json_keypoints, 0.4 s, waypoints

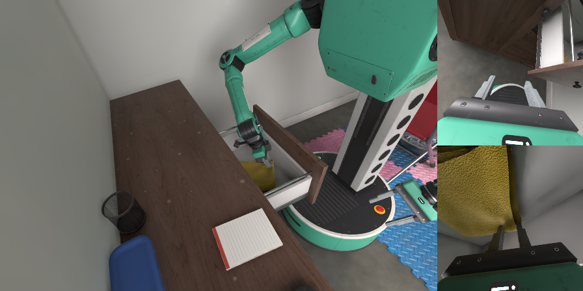R 399 -100 617, -34 22 -91, -53 -85 -1, 28. L 245 297 679, 58 -34 -74, -1 -91 42, 66. Camera 782 423 1342, -22 -70 -68, -91 40 -12
{"right": {"points": [440.0, -126.7, 726.2, 411.3, -79.6, 617.0, 385.9, -120.3, 616.6]}, "left": {"points": [176.0, 338.2, 768.0, 245.0, 257.9, 696.9, 245.5, 336.2, 661.1]}}

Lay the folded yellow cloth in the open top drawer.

{"right": {"points": [454.0, -138.0, 764.4, 425.5, -90.4, 655.4, 400.1, -131.0, 654.8]}, "left": {"points": [175.0, 338.3, 767.6, 244.7, 258.1, 697.1, 245.2, 336.3, 661.2]}}
